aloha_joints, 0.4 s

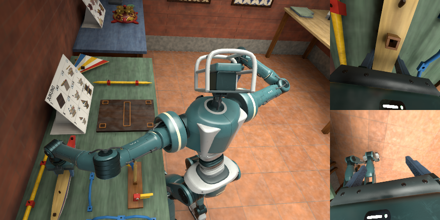R joints 46 89 -17 125 -73 114 -140, 295 -380 211, 0 0 -100, 0 -100 0, 110. L joints 49 115 -78 88 -71 66 -53, 197 669 45, 0 -1 -100, -40 -92 1, 51. Torso joints 314. Base. Camera -467 605 1062, 59 -40 -70, -48 -87 9
[0.863, 2.016, -1.356, 1.537, -1.235, 1.158, -0.925, 0.46, 0.805, 1.549, -0.305, 2.189, -1.277, 1.981, -2.451, 1.00, 0.314, 0.000, 0.000, 0.000]

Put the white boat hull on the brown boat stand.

[0.849, 2.108, -1.212, 1.608, -1.225, 1.283, -0.890, 0.37, 0.803, 1.553, -0.306, 2.188, -1.276, 1.978, -2.453, 1.00, 0.315, 0.000, 0.000, 0.000]
